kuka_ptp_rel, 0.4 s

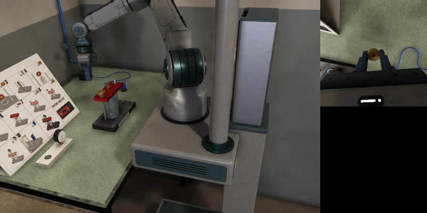R joints -117 -62 -117 93 -60 64 -3, 573 -228 115, 2 0 -100, 34 -94 0, 27. Torso joints 554. Base. Camera -162 836 671, 30 -81 -50, -95 -32 -5

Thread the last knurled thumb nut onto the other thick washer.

PTP_REL {A1 12.41, A2 5.71, A3 12.35, A4 18.31, A5 -0.71, A6 1.40, A7 -26.24}
GRIP(21.2)
